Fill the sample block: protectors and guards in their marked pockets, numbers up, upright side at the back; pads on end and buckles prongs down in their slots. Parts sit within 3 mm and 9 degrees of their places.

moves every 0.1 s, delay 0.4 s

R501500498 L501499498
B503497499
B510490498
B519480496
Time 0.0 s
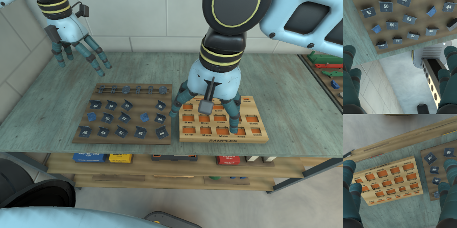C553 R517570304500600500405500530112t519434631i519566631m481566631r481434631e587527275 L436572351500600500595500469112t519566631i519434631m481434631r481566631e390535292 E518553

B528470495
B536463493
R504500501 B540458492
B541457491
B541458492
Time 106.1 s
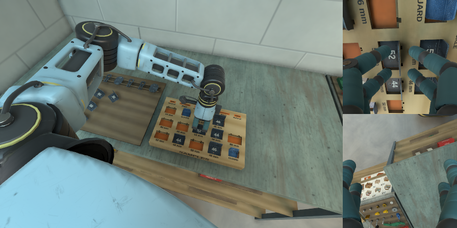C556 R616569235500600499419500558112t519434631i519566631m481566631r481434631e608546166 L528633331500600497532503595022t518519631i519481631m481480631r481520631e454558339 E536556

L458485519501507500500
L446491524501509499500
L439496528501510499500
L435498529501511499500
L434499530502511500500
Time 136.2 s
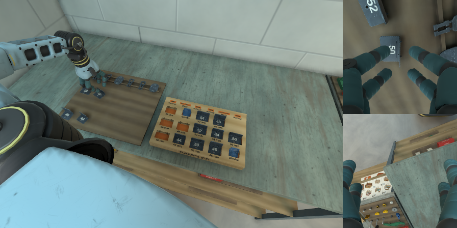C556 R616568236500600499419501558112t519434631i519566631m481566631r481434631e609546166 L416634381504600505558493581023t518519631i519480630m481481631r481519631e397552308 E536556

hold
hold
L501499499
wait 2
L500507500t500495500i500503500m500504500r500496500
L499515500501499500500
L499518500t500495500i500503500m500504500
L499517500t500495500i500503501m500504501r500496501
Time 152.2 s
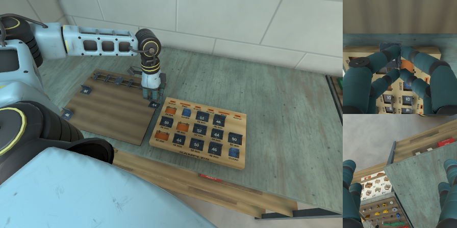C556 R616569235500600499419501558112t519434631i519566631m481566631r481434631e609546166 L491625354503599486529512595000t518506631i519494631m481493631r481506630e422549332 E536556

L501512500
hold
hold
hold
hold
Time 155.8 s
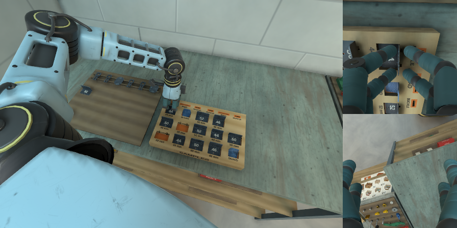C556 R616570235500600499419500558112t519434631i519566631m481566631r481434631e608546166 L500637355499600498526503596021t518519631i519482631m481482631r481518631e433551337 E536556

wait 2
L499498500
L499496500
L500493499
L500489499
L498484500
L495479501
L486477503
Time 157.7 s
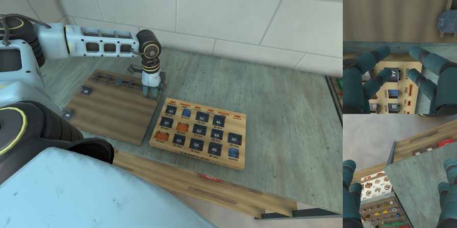C556 R616570235500600499419500558112t519434631i519566631m481566631r481434631e609546166 L477626362501600500527500596024t518520631i519480631m481481631r481519631e411550325 E536556

L434499519502501500500e480509473
L434499519502501500500e484509476
L434500518503501500500e486506480
L434500518e489505482
L433500517502500500500
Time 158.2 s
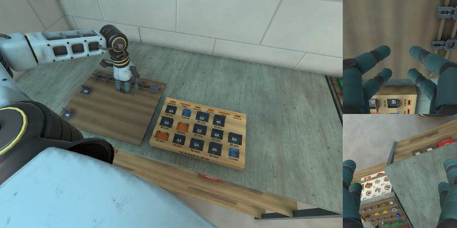C556 R616568235500600499419500558112t519434631i519566631m481566631r481434631e609546167 L448625371502600502529498596024t518520631i519480631m481481631r481519631e400551313 E536556

L434500518502500500500
L435502518503501500500
L438505518
L443508516
L453513513502500501500
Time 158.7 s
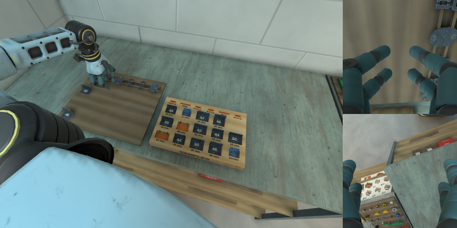C556 R616568235500600499419500558112t519434631i519566631m481566631r481434631e609546167 L425625378503600504529495595024t518520631i519480631m481481631r481519631e395554306 E536556

L464516510
L478516506
L488513503
L495508501
L498504500501500500500
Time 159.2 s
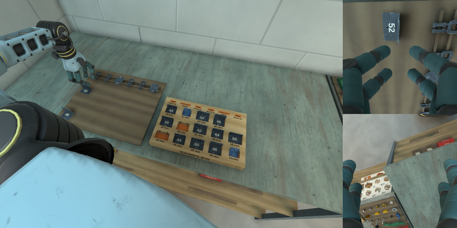C556 R616568236500600499419501558112t519434631i519566631m481566631r481434631e609546167 L401629385503600506530493595024t518520631i519480631m481481631r481519631e397553308 E536556

L499501499
hold
hold
hold
hold
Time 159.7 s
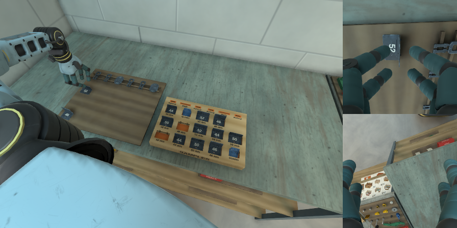C556 R616568236500600499419501558112t519434631i519566631m481566631r481434631e609546166 L397633386503600507530492595024t518520631i519480631m481481631r481519631e398553309 E536556

hold
L502499499
hold
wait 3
L499507499t500495500i500505500m500505500r500496500
L499514500501501500500
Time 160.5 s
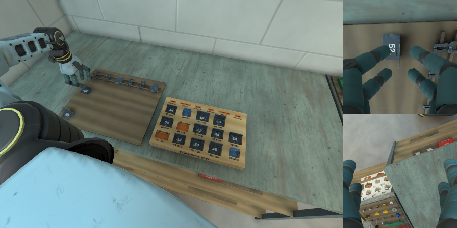C556 R616568236500600499419501558112t519434631i519566631m481566631r481434631e609546167 L398633386503600507530492595024t518520631i519480631m481481631r481519631e398553309 E536556

L499518500t500495500i500505500
L499517500t500495500i500505500m500505500r500496500
Lt500495500i500505500m500505500r500496500
L500505499t500495500i500505500r500496500
Lt500495500i500505500m500505500r500496500
Lt500495500i500505500m500505500r500496500
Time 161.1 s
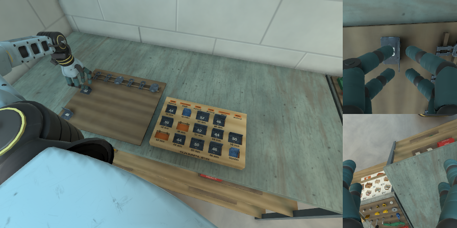C556 R616568236500600499419501558112t519434631i519566631m481566631r481434631e609546166 L398638386503600508531492595011t518513631i519486631m481487631r481515631e399553311 E536556

Lt500495500i500505500m500505500r500496500
Li500505500m500505500r500496500
Lt500500499i500500499r500496500
Lt500496498i500505498m500504498r500497499
L500497499t500491496i500513494m500511494r500490495
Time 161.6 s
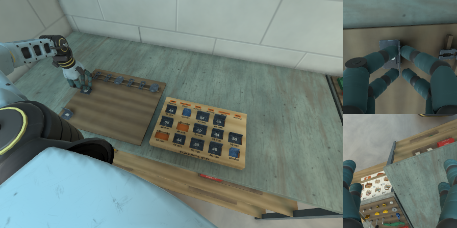C556 R616568236500600499419501558112t519434631i519566631m481566631r481434631e609546167 L398639386503600508531491595000t518507631i519491631m481493631r481510631e399553312 E536556

L500494499t500487494i500519490m500517490r500483491
L500488499t500487493i500520489m500518489r500482490
L501481498m500517490
L504473496
L509466493499500500500t500488494
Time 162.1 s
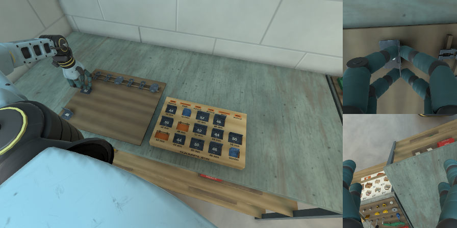C556 R616568235500600499419501558112t519434631i519566631m481566631r481434631e609546166 L398638386503600508531491595000t518505631i519493631m481495631r481508630e399553311 E536556

L520464487
L531468479497499500500
L542476471497499500500e489504479
L551485466496499500500
L556492462495499500500
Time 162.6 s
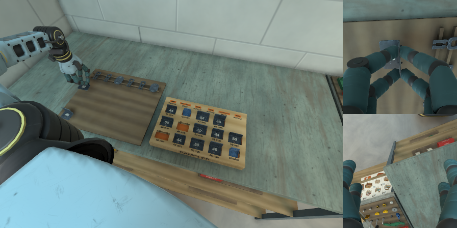C556 R616568236500600499419501558112t519434631i519566631m481566631r481434631e609546166 L402627384503600507531492595000t518505630i519493631m481495630r481507630e396553307 E536556

L558497460495499499500
L559499460495500499500
L560500459495500499500e500502499
L560500459494500499500
L560500459494499499500
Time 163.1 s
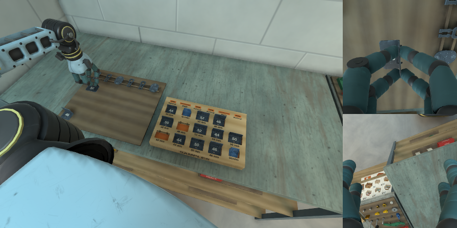C556 R616569236500600499419501558112t519434631i519566631m481566631r481434631e609546167 L422622371502600503530497595000t518505630i519493631m481495630r481507630e392553300 E536556

L560500459495499499500
L560500459495499499500
L560500459495499499500
L560500459494500498500
L560500459494500498500
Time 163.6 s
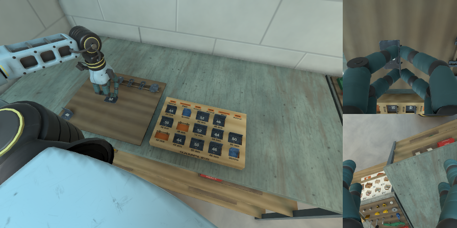C556 R616569236500600499419501558112t519434631i519566631m481566631r481434631e609546167 L443622357502600497529502596000t518505630i519493631m481495630r481507630e393553301 E536556

L560500458494500499500
L559501458495499499500
L559502459495499499500
L555506461495499499500
L549511466495499499500e539497536
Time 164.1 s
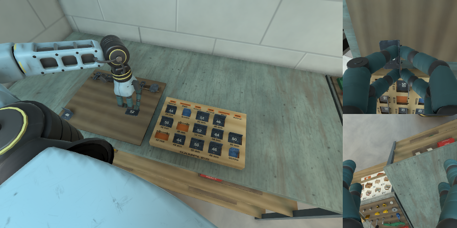C556 R616569236500600499419501558112t519434631i519566631m481566631r481434631e609546167 L470622340503600491528508596000t518505630i519493631m481495630r481507630e399551312 E536556

L537519473e535498529
L525524481497500499500
L513523489
L505518494
L501511497
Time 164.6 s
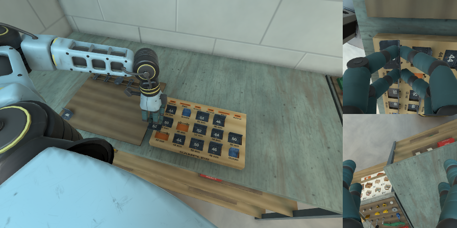C556 R616569235500600499419501558112t519434631i519566631m481566631r481434631e609546166 L488625328503599486527513595000t518505630i519493631m481495630r481507630e413550326 E536556

hold
hold
hold
hold
hold
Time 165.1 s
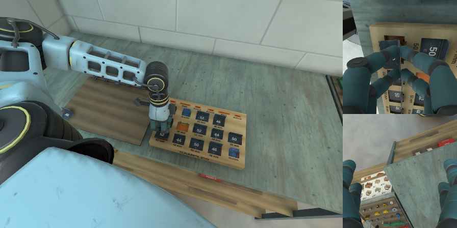C556 R616569235500600499419501558112t519434631i519566631m481566631r481434631e609546166 L491632325504599484527514595000t518505630i519493631m481495630r481507630e418551329 E536556

hold
L499500500
L498500500
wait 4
L500501500499503500500
L500502500498505499500t500489495
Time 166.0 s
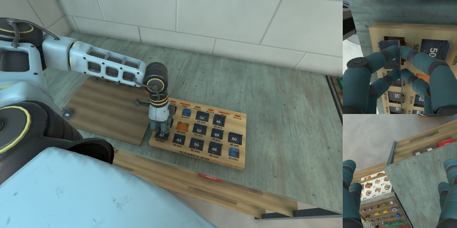C556 R616569235500600499419500558112t519434631i519566631m481566631r481434631e609546166 L491632325504599484527514595000t518505630i519493631m481495630r481507630e417551329 E536556

L500504500498505499500
L500505500
L499504500
L498503500
L497502501500501500500
L497501501499501501500
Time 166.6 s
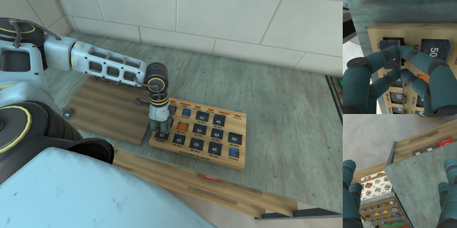C556 R616569235500600499419500558112t519434631i519566631m481566631r481434631e609546166 L491633325504598482532516593000t518505631i519493631m481495630r481507630e418551330 E536556

L499501502500501503500
L501502502500501505500
L502502503501501505500
L501502502503500504500
L500502499510500501500
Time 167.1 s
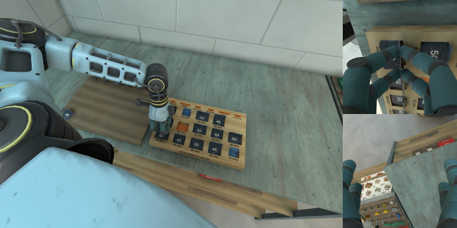C556 R616569235500600499419500558112t519434631i519566631m481566631r481434631e609546167 L491634326502598482533517593000t518505631i519493631m481495630r481507630e418552330 E536556

L499503495515500499500
L499502495514500498500
L499501496
hold
hold
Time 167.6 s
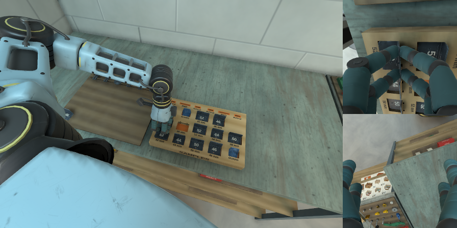C556 R616569235500600499419500558112t519434631i519566631m481566631r481434631e609546167 L491635326499600492533508594000t518505631i519493631m481495630r481507630e421552332 E536556

hold
hold
Lt500491496i500515493m500513493r500486493
Lt500497499i500505498m500505498r500495498
Lt500501500i500499500m500499500r500501500
Lt500503500i500497500m500497500r500503500
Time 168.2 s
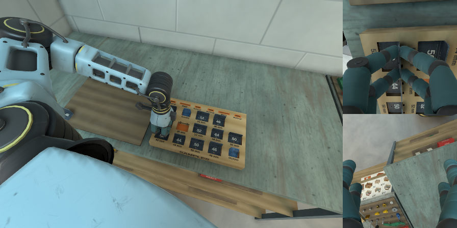C556 R616569235500600499419500558112t519434631i519566631m481566631r481434631e609546166 L491636325500600497533503594000t518506631i519493631m481495630r481507630e421552331 E536556

Lt500505500i500495500m500495500r500505500
Lt500514500i500488500m500487500r500513500
Lt500512500i500490500r500511500
Lt500508500m500491500r500506500
hold
Li500499500m500499500
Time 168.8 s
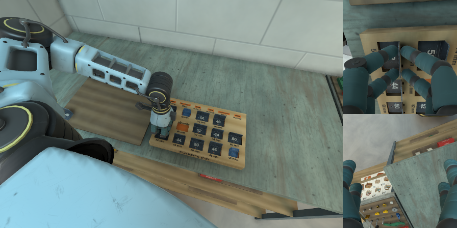C556 R616569235500600499419500558112t519434631i519566631m481566631r481434631e609546166 L491636325500600497533503594014t518515631i519485631m481486631r481516631e421552331 E536556

L499499500
hold
L499498500
L500497499
L500496499
L499494499
L499490499
L498485500
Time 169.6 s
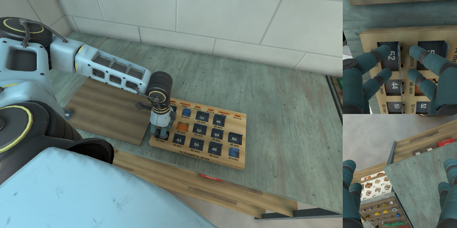C556 R616569235500600499419500558112t519434631i519566631m481566631r481434631e609546166 L491635325500600497533503594023t518520631i519480631m481480631r481519631e420552331 E536556

L495480501
L486478503501500499500
L474480505
L460485509
L448491512501500500500
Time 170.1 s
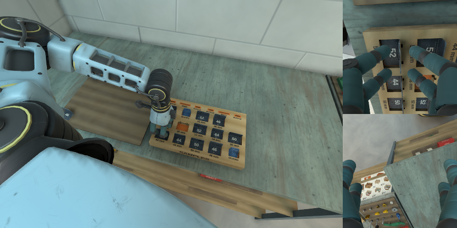C556 R616569235500600499419500558112t519434631i519566631m481566631r481434631e609546166 L491631326500600497533503595023t518520631i519480631m481480631r481519631e419551330 E536556

L440495514502500500500
L436498515e453508439
L434499515502501500500e459509435
L434500515e466508436
L433500515502501500500e475505439
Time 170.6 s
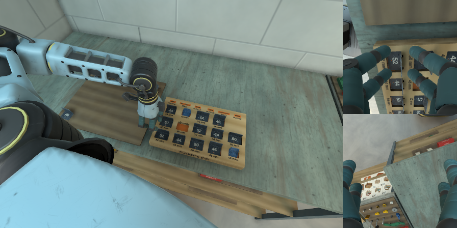C556 R616569235500600499419500558112t519434631i519566631m481566631r481434631e609546166 L478625329501600498533501595023t518520631i519480631m481480631r481519631e402551316 E536556

L433500515e481504443
L432500515502500501500e486502448
L432500515502500501500e491501455
L432500516502500501500e494500462
L432500516502501500500e496499467
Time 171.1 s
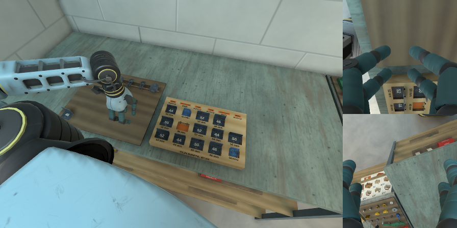C556 R616568236500600499419500558112t519434631i519566631m481566631r481434631e609546167 L453625336502600500534499594023t518520631i519480631m481481631r481519631e389554291 E536556

L432500516502501500500e498500474
L432500516502501500500e499501480
L433500516503500501500e500501487
L434501516e500502492
L437504515502500501500
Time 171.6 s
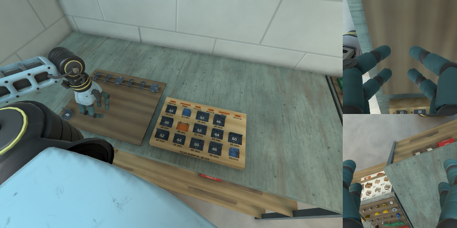C556 R616569236500600499419500558112t519434631i519566631m481566631r481434631e609546167 L426625342503600502534497594023t518520631i519480631m481481631r481519631e386555275 E536556

L441507514502501500500
L451511512
L462514509
L476515506
L486513504501500501500
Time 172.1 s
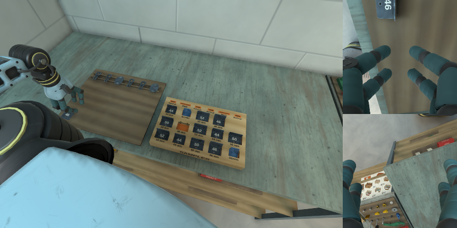C556 R616569236500600499419500558112t519434631i519566631m481566631r481434631e609546167 L400626348503600505534495594023t518520631i519480631m481481631r481519631e386555272 E536556

L494508502
hold
hold
hold
hold
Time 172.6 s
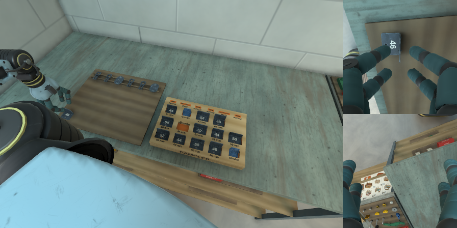C556 R616569236500600499419501558112t519434631i519566631m481566631r481434631e609546167 L388631351504600506535493593023t518520631i519480631m481481631r481519631e386556275 E536556

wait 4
L501508500501500500500t500495500i500506500m500504500r500496500e501506500
L502515500501499501500
L502519500t500495500m500504501
L501517500t500495500i500506500m500504501r500496501
L500511500t500495500i500506500m500505500r500496501
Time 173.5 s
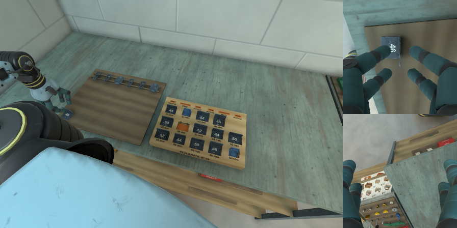C556 R616569236500600499419501558112t519434631i519566631m481566631r481434631e609546167 L387633352503600507535493593019t518518631i519482631m481482631r481518631e386556275 E536556

Lt500495500m500506500r500496501
Lt500495500i500506500m500506500r500495500
Lt500495500i500506500m500506500r500494500
Lt500495500m500506500r500494500
Lt500499500i500501500r500494500
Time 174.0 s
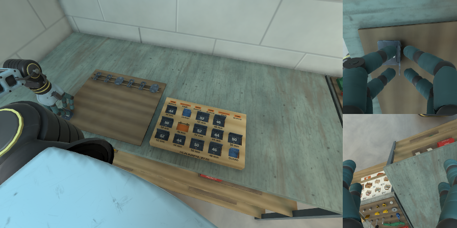C556 R616569236500600499419501558112t519434631i519566631m481566631r481434631e609546166 L388639352502600507534493594004t518510631i519490631m481489631r481512632e387558276 E536556

Lt500495498i500508496m500507497r500494497
Lt500491495i500516492m500513493r500487493
L500498500t500487493i500521488m500519489r500482489
L500494500
L501488499
L501481499m500517490
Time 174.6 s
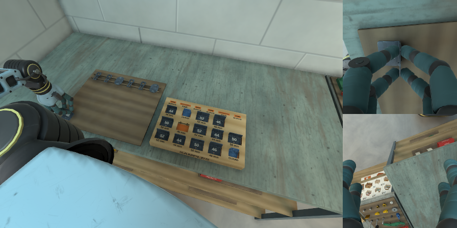C556 R616569236500600499419501558112t519434631i519566631m481566631r481434631e609546167 L388639352502600507534493594000t518507632i519493632m481493632r481508632e387558276 E536556

L505472499e499497492
L511466498
L524465496499500500500
L538468495498500500500
L552477493497499499500e500496504
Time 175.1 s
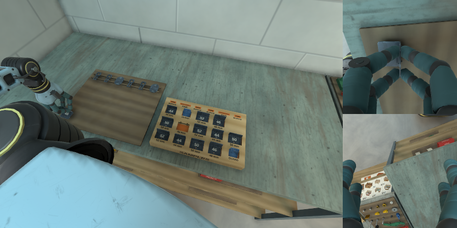C556 R616569236500600499419501558112t519434631i519566631m481566631r481434631e609546166 L388635352502600507534493594000t518506631i519494631m481494631r481507631e387557275 E536556

L562486491496499499500e500498508
L568493491496499499500e501500516
L571497490496499499500e502499523
L572500490496499499500e503500528
L572500490496499499500e505500534
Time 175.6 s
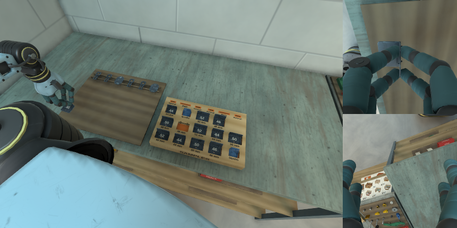C556 R616569236500600499419501558112t519434631i519566631m481566631r481434631e609546167 L403622350502600505534495594000t518506631i519494631m481494631r481507631e386554274 E536556

L572500490496499499500e507499539
L571500489496498499500e510498543
L571500489496498499500e514497548
L571500489496498499500e520497553
L571500489496499499500
